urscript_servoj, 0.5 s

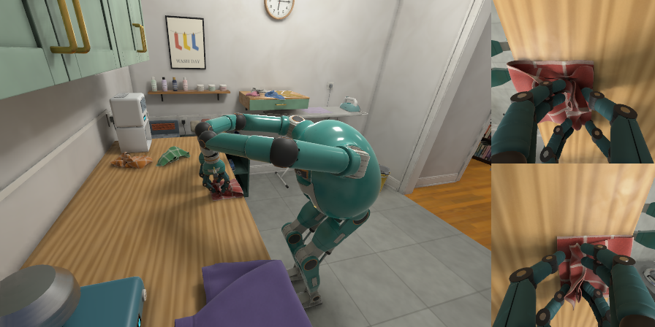R joints 118 39 -71 68 102 -96 -129, 572 -36 910, -13 9 -99, -99 -9 13, 23, tips 0 -21 146, 12 19 147, -12 19 147. L joints 131 43 -96 71 -59 83 47, 564 44 910, -14 -9 -99, 99 -9 -13, 23, tips 0 20 145, 12 -19 146, -12 -19 146. Torso joints 375. Base. Camera 666 847 1433, -24 -86 -44, -97 25 3
servoj([2.0556, 0.6857, -1.2436, 1.1798, 1.7856, -1.6826, -2.2548]) # right
rq_move(209) # right
set_thumb([0.000, -0.021, 0.146]) # right
set_index([0.012, 0.019, 0.147]) # right
set_middle([-0.012, 0.019, 0.147]) # right
servoj([2.2787, 0.7509, -1.6710, 1.2458, -1.0347, 1.4536, 0.8235]) # left
rq_move(209) # left
set_thumb([0.000, 0.020, 0.145]) # left
set_index([0.012, -0.019, 0.146]) # left
set_middle([-0.012, -0.019, 0.146]) # left
set_torso([0.375])
set_base([0.000, 0.000, 0.0000])

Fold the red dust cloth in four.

servoj([2.0440, 0.7775, -1.2435, 1.4018, 1.6200, -1.5235, -2.1548]) # right
set_index([0.012, 0.020, 0.147]) # right
set_middle([-0.012, 0.019, 0.146]) # right
servoj([2.3209, 0.8353, -1.7059, 1.4433, -1.2143, 1.2430, 0.9377]) # left
rq_move(207) # left
set_thumb([0.000, 0.021, 0.145]) # left
set_middle([-0.012, -0.020, 0.147]) # left
set_base([0.000, 0.000, 0.0003])
